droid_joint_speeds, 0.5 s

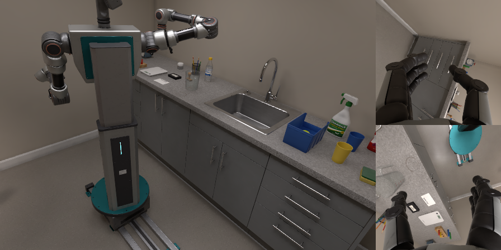R joints 54 114 -32 142 -63 93 126, 222 -385 1245, 0 0 -100, 0 100 0, 126, tips 0 -75 145, 23 74 147, 0 74 147, -23 74 147. L joints 15 4 10 93 43 -64 133, 688 284 909, 72 -48 -50, 42 -28 87, 42, tips 0 31 145, 23 -29 147, 0 -29 147, -23 -29 147. Torso joints 826. Base. Camera -1380 176 1679, 76 -39 -51, -41 -91 8

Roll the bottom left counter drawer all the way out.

[0.01, 0.01, -0.01, 0.00, 0.00, 0.00, -0.01, 0.00, 0.000, 0.000, 0.000, 0.000, 0.000, 0.000, 0.000, 0.000, 0.000, 0.000, 0.000, 0.000, 0.00, 0.00, 0.00, 0.01, 0.00, 0.00, 0.00, 0.66, 0.000, 0.000, 0.000, 0.000, 0.000, 0.000, 0.000, 0.000, 0.000, 0.000, 0.000, 0.000, 0.000, 0.182, 0.062, -0.606]
